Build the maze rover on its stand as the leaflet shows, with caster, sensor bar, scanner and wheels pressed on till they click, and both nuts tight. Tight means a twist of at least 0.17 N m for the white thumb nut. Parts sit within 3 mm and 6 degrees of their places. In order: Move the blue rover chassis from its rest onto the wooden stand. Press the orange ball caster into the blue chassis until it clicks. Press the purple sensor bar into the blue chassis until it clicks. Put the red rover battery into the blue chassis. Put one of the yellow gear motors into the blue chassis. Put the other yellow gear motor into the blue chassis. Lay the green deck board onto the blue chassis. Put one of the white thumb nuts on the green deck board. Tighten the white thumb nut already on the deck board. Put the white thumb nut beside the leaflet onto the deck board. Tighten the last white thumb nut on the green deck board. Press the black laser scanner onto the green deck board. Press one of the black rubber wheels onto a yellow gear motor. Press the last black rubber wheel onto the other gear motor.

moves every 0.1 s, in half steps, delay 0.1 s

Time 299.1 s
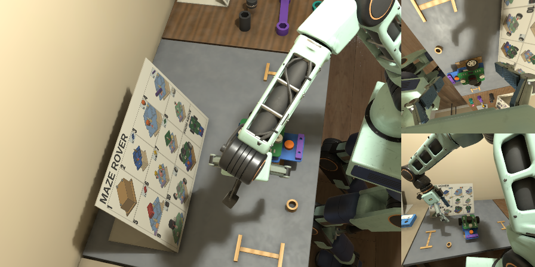C559 R511739369509591541402499522136e558638398

done
